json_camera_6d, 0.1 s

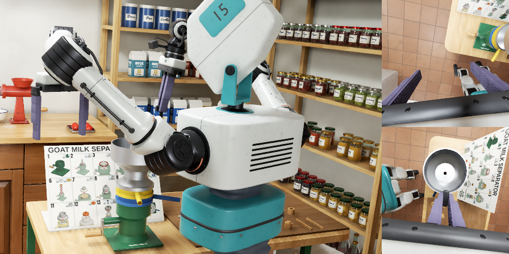R -95 -64 1672, -23 96 13, -39 -21 89, 13. L -361 16 1401, -8 98 20, 72 -8 69, 128. Base. Camera 1530, 8 -98 -20
{"right": {"position": [-0.095, -0.064, 1.672], "rotation": [-0.889, -0.158, -0.430, -0.395, -0.211, 0.894], "gripper": 0.013}, "left": {"position": [-0.361, 0.016, 1.401], "rotation": [-0.686, -0.200, 0.699, 0.723, -0.076, 0.687], "gripper": 0.128}, "base": [0.000, 0.000, 0.000]}

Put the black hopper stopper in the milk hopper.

{"right": {"position": [-0.135, -0.039, 1.655], "rotation": [-0.888, -0.164, -0.429, -0.392, -0.215, 0.894], "gripper": 0.000}, "left": {"position": [-0.361, 0.016, 1.402], "rotation": [-0.686, -0.199, 0.700, 0.723, -0.078, 0.687], "gripper": 0.128}, "base": [0.000, 0.000, 0.000]}
